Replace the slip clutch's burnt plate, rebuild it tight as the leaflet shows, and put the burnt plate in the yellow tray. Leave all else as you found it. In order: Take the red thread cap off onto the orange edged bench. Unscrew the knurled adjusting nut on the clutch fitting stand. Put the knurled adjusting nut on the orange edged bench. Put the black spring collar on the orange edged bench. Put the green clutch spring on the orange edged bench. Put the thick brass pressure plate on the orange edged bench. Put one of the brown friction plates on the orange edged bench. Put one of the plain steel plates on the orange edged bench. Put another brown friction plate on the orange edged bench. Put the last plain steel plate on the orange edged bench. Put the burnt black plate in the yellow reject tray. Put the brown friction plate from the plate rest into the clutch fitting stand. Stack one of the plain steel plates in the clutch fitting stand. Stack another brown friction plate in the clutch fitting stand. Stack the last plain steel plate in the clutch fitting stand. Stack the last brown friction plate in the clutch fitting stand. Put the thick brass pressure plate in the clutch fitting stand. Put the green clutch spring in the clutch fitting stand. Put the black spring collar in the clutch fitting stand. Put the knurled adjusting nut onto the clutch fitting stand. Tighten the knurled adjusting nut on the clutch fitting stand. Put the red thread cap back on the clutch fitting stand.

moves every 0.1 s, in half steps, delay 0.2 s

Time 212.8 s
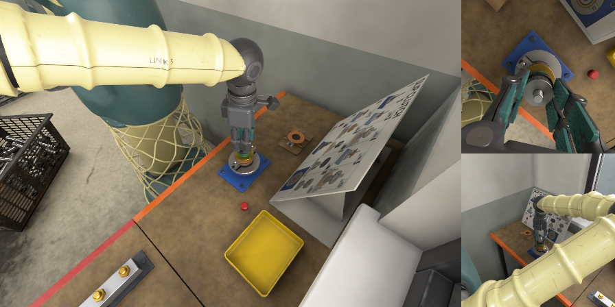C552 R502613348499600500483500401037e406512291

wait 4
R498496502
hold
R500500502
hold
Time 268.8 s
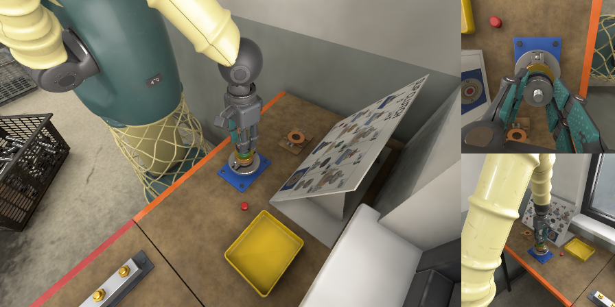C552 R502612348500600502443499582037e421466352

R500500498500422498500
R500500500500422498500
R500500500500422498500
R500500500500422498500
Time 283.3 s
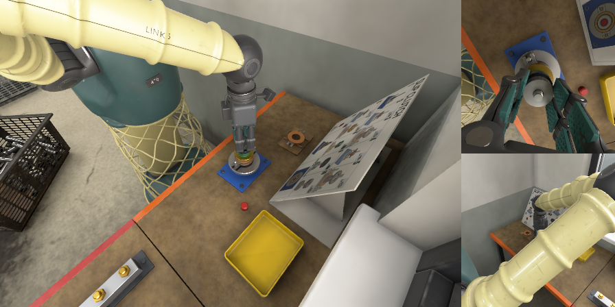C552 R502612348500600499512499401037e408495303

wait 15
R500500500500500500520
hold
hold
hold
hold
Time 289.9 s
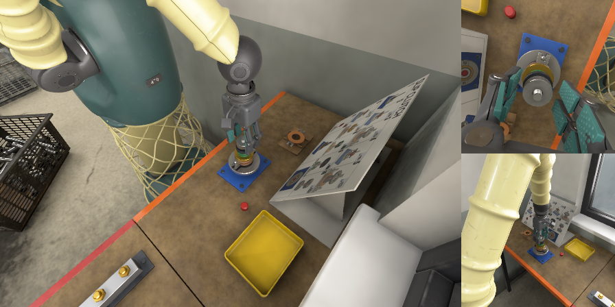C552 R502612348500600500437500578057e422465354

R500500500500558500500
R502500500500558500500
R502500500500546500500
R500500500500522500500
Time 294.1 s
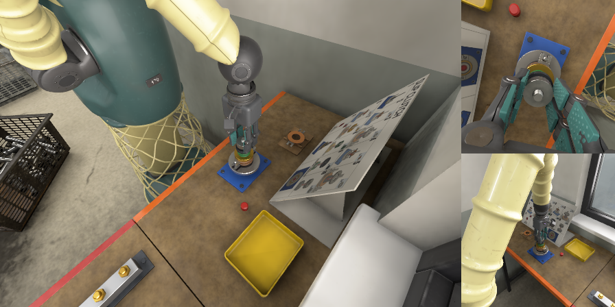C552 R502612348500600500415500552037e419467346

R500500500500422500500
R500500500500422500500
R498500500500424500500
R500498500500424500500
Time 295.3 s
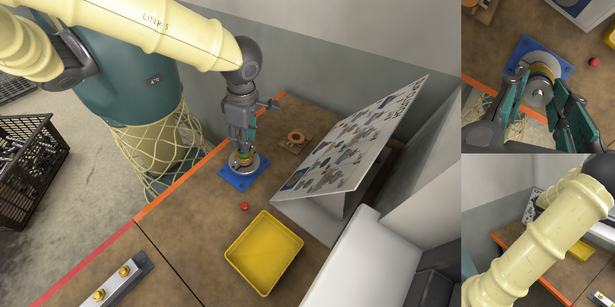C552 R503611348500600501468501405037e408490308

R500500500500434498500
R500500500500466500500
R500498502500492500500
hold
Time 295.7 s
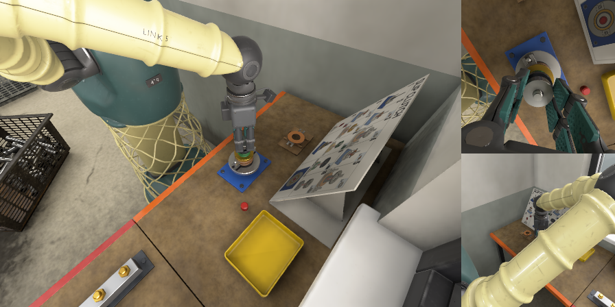C552 R502612348501600501512501401037e407496302

hold
R500500500500500500500
hold
R500498500
R500496500
hold
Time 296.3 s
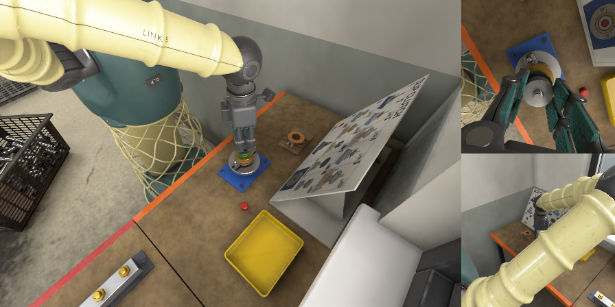C552 R503612348501600501512501401037e407496302

R500496500
hold
R500496500
hold
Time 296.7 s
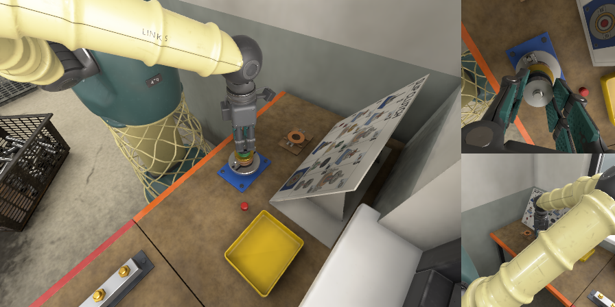C552 R503611348501600501512501401037e407496302

R500500500
hold
hold
hold
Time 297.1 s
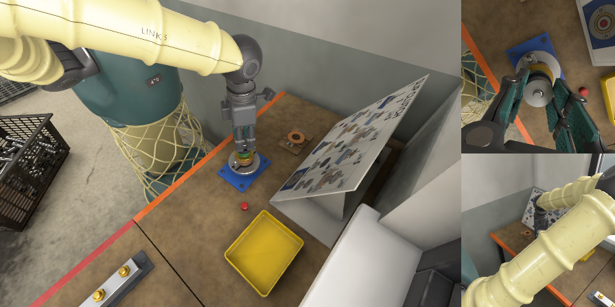C552 R502611348501600501512501401037e407496302

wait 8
R500500500
hold
R500502500
hold
hold
hold
R500500500500500500520
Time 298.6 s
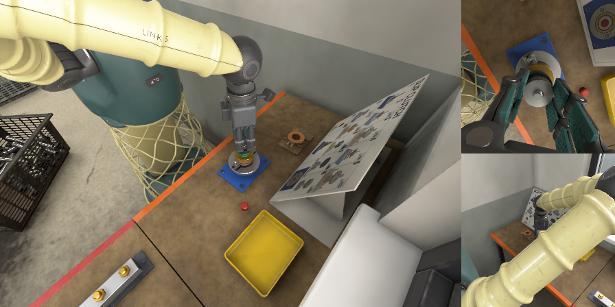C552 R502612348501600501512501401037e407496302

hold
hold
hold
hold
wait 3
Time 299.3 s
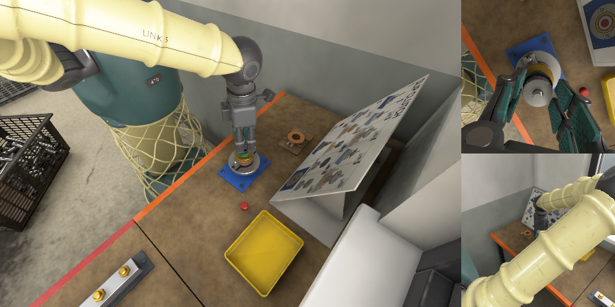C552 R502612347501600501512501401055e407496302

hold
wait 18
R502498500500514500500
R500498500500538500500
R500500502500554500500
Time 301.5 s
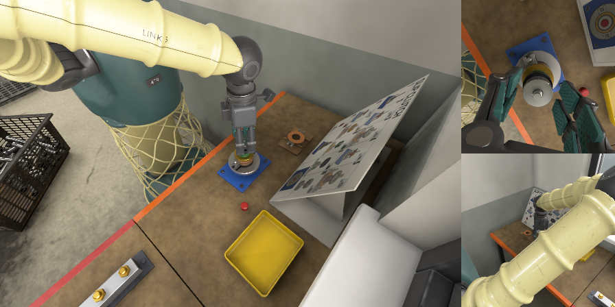C552 R502612347501600501511501401057e407496302

R500500502500560500500
R500500502500562500500
R500498500500562502500
R500498500500560502500
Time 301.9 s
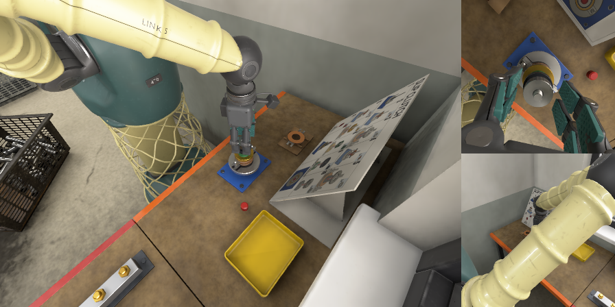C552 R503612348501600501464501407057e408488309

R500498502500560500500
R500500502500560500500
R500500500500558500500
R500500500500560500500
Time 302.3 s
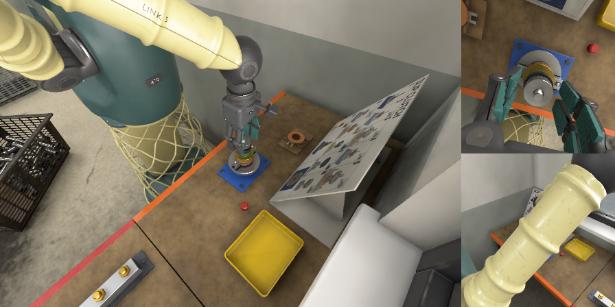C552 R502611348501600501426501433057e411481318

R500498500500560500500
R498498502500560500500
R500500502500560500500
R500500500500560500500
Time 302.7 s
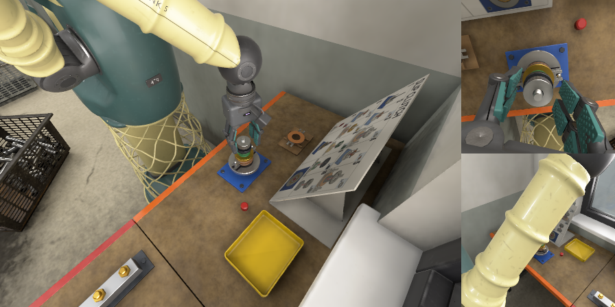C552 R502611348501600501404501473057e413475328

R500500500500558500500
R500498500500558500500
R500498500500560502500
R500500502500560502500
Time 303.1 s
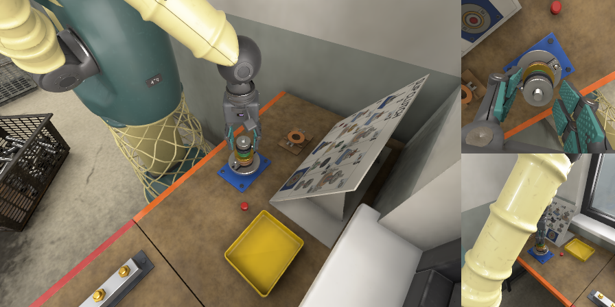C552 R502611348501600500402501519057e416470339

R500500500500560500500
R500500500500560500500
R500498502500558500500
R500500500500560500500
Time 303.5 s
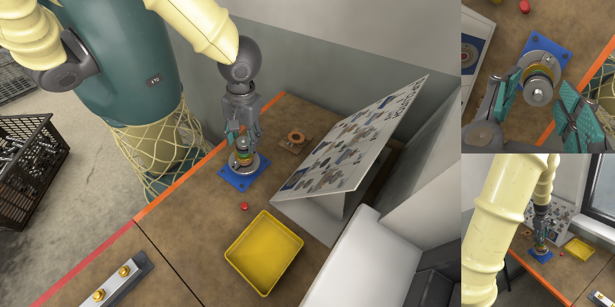C552 R502611348501600500421500561057e420466350

R500500500500560500500
R500500500500560500500
R500500502502560500500
R500500500500560500500
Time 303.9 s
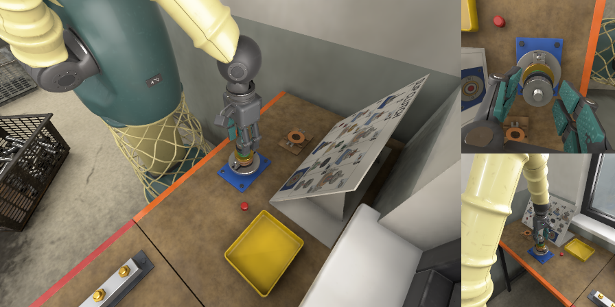C552 R502611348501600500451500587057e423464358

R500500500500546500500
hold
R500498500
R500498500500500500500
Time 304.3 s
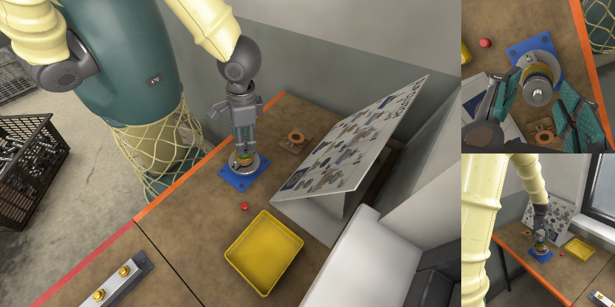C552 R502611348501600500488500599057e426463368

hold
R500500500
hold
hold
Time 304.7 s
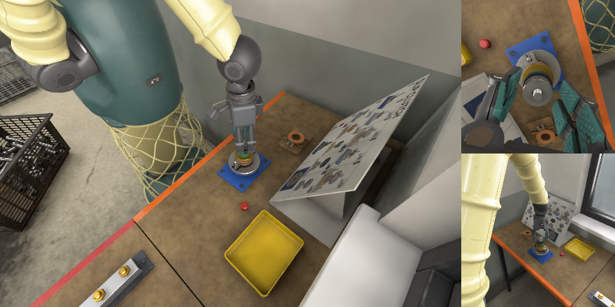C552 R502611348501600500488500599057e426462369

hold
hold
R500500502500500500460
R500500500500500500460
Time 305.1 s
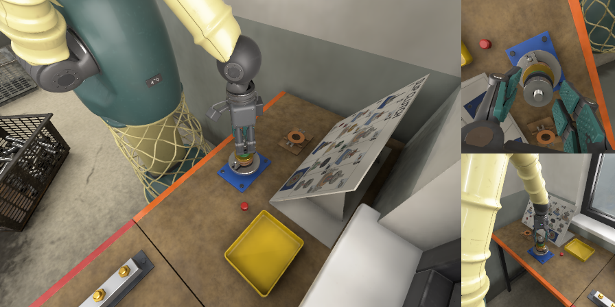C552 R502611348501600500488500599057e426462368

R500500500500500500460
R500500500500500500463
hold
hold
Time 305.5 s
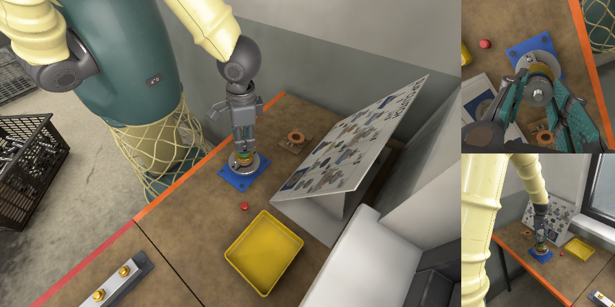C552 R502611348501600500488500599037e426463368

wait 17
R500500500500482500500
R500500500500452500500
R500500500500432500500
R500500500500426500500
R500500500500424500500
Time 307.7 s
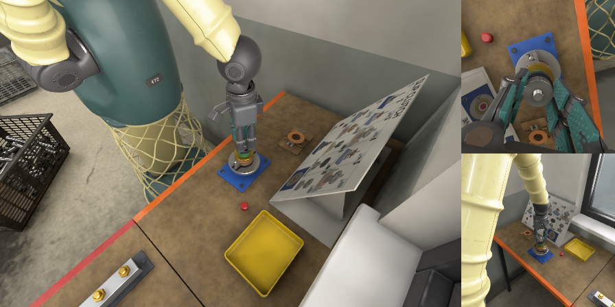C552 R502611348501600500464500593037e423463361

R500500500500424500500
R500500500498426500500
R500500502498426500500
R502500502500426500500
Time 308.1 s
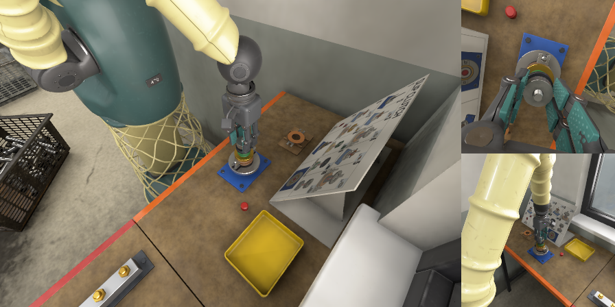C552 R502611347501600501419500558037e419467347

R502500500500426498500
R500498500500424498500
R500498500500422500500
R500500502500422500500
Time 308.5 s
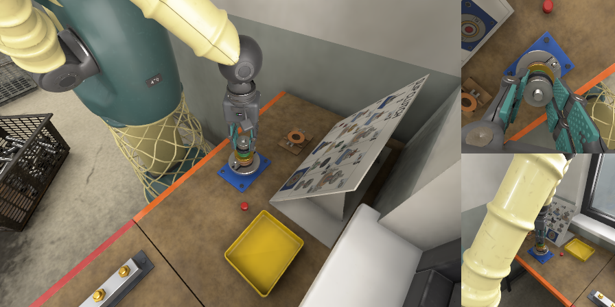C552 R502611348501600500401501512037e416471336

R500500500500424500500
R500498500500424500500
R500498502500424500500
R500500502500422500500
